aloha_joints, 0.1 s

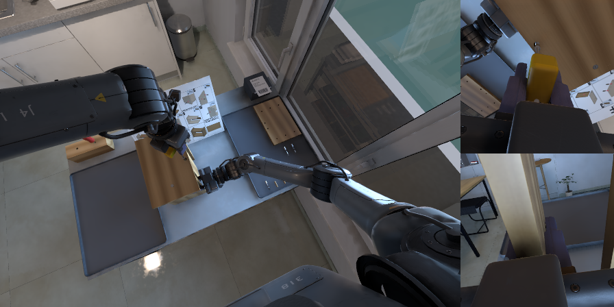R joints 25 18 -64 61 -33 43 9, 390 90 191, 3 100 -1, 100 -3 0, 20. L joints 121 6 -129 102 -51 24 -45, 461 38 427, 0 1 -100, 74 67 1, 26. Torso joints 659. Base. Camera 209 -21 964, 30 -13 -94, -40 -92 0
[2.113, 0.113, -2.245, 1.782, -0.887, 0.410, -0.784, 0.27, 0.429, 0.310, -1.123, 1.058, -0.568, 0.747, 0.159, 0.21, 0.659, 0.000, 0.000, 0.000]

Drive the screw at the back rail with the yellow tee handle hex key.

[2.113, 0.108, -2.265, 1.792, -0.855, 0.402, -1.249, 0.00, 0.435, 0.308, -1.131, 1.051, -0.576, 0.759, 0.158, 0.00, 0.658, 0.000, 0.000, 0.000]
